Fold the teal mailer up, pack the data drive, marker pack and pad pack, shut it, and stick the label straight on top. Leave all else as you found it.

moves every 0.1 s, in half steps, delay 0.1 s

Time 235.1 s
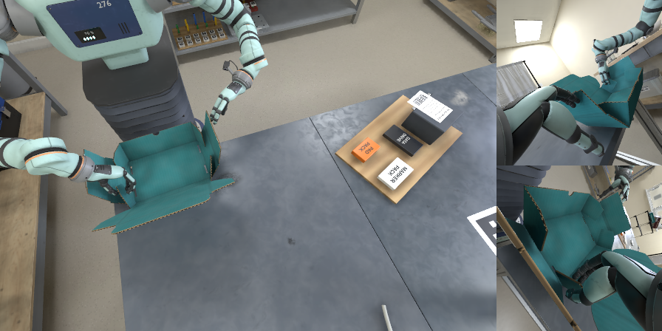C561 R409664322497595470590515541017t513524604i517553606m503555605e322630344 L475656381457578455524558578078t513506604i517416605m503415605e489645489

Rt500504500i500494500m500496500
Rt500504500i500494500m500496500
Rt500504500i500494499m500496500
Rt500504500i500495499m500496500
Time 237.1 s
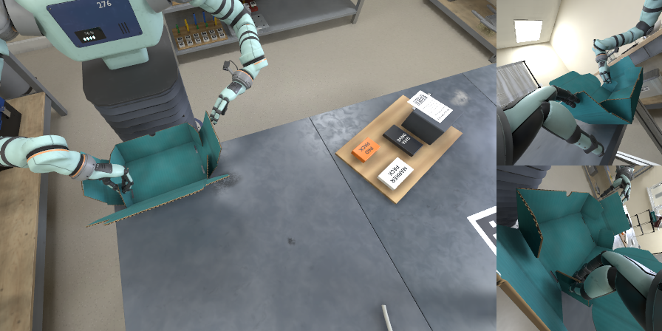C561 R409664323496595470590516540000t513533604i518543605m504544604e322630345 L475656381457578455524558578078t513506604i517416605m503415605e489645489

R497504511
R497506511501502502500
R496506509501504504500e503510505
R496506509
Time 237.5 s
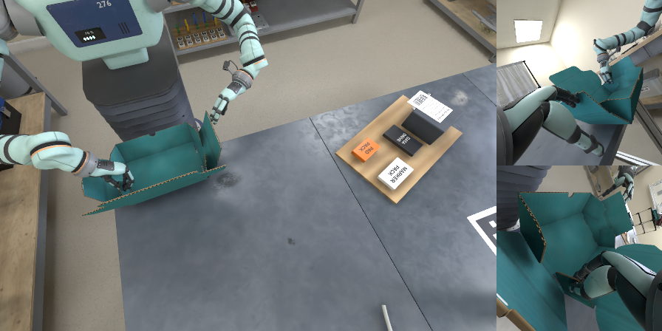C561 R408666325494595470591518538000t513533604i518543605m504543604e321631345 L475656381457578455524558578078t513506604i517416605m503415605e489645489

R497508511499504502500
R497508511
R496508509501502502500
R496510509502504501500t504531482i498477486m500494497
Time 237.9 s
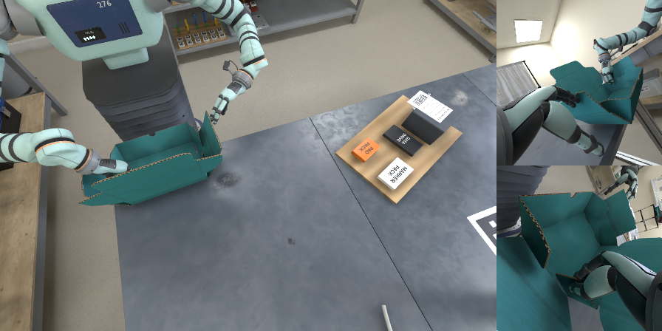C561 R408667328492595469591519536000t513533604i518543605m504543603e321632346 L475656381457578455524558578078t513506604i517416605m503415605e489645489

R496510507
R498508507500502500500
R497508505500502500500
R497506503
